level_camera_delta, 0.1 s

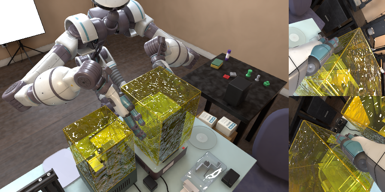R 13 587 590, 87 31 38, 7 69 -72, 36, tips 71 129 91, 40 179 115, 5 193 122. L 64 581 640, -43 22 -88, -82 -51 27, 37, tips 72 -128 91, 39 -178 115, 7 -193 121. Camera 934, 0 68 74, 100 -1 0

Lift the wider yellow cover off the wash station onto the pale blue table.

R508441510498496499497t502497502i500498504m502489511 L488441495500505500496t498501503i499503505m500508510
